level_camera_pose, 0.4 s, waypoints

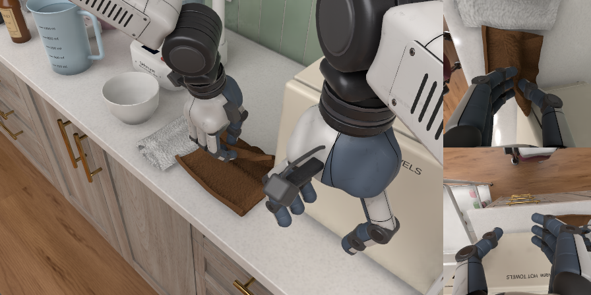R 109 365 262, 0 100 0, -72 0 70, 50, tips 0 -35 144, 23 33 146, 0 33 146, -23 33 146. L 10 509 535, 20 96 18, 71 -27 65, 4, tips 0 11 145, 23 -9 146, 0 -11 147, -23 -9 147. Camera 1460, 0 70 71, 100 0 0
R527591316500600500428500570050t500500500i500500500m500500500r500500500 L502627384520596518571473565004t500500500i500500500m500500500r500500500

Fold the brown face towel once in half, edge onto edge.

R527591315500600500428500570050 L497635377520596518571473565002t500499500m500501500
